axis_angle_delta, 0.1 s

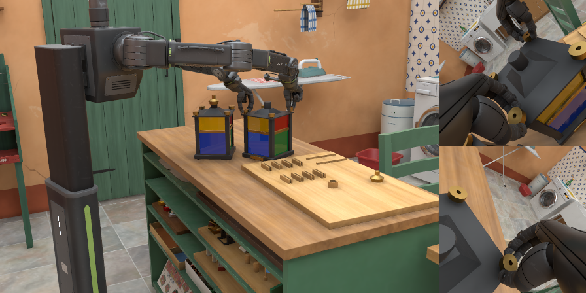R 702 -270 195, -1 -1 -100, 90 44 -1, 18, tips 12 24 104, 20 54 105, 5 54 104, -9 34 54, -18 33 48. L 559 -166 195, 0 0 -100, -100 1 0, 18, tips 12 -24 104, 20 -55 105, 5 -55 105, -8 -34 54, -18 -33 49. Base. Camera -747 -1565 572, 62 74 -26, 76 -65 -3

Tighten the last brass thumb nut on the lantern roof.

right position: 0.0 0.1 0.1; rotation: 0.01 0.00 -1.00 28.9; gripper: 0.3; thumb: 0.2 1.2 -0.3; index: -0.1 -0.5 -0.1; middle: 0.0 -0.4 -0.1; ring: 0.0 0.0 -0.2; little: 0.1 0.0 -0.2
left position: -0.1 0.1 0.0; rotation: 0.00 0.00 -1.00 28.8; gripper: 0.3; thumb: 0.2 -0.7 -0.2; index: 0.0 0.4 -0.1; middle: 0.0 0.3 -0.1; ring: -0.1 0.0 -0.1; little: 0.1 0.0 -0.2
base: 0.0 0.0 0.0
